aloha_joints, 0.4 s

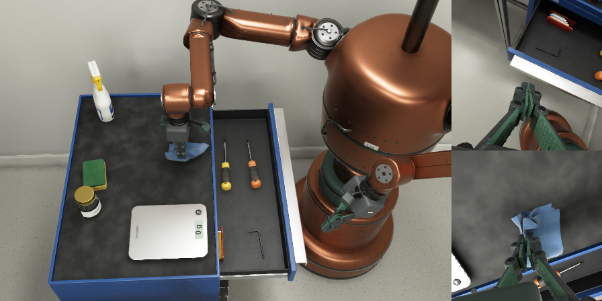R joints 81 76 -62 103 98 -97 97, 612 -367 154, -4 -3 -100, -77 -63 5, 3. L joints 144 66 -140 144 67 -30 74, 515 115 163, 36 -25 -90, -57 -82 0, 0. Torso joints 303. Camera 1183 295 1369, -45 -38 -81, -67 74 2
[2.518, 1.154, -2.437, 2.513, 1.174, -0.532, 1.297, 0.00, 1.410, 1.321, -1.076, 1.802, 1.705, -1.687, 1.689, 0.02, 0.303]

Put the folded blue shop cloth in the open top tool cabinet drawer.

[2.517, 1.154, -2.437, 2.513, 1.173, -0.532, 1.298, 0.00, 1.442, 1.336, -1.055, 1.796, 1.739, -1.733, 1.685, 0.04, 0.303]
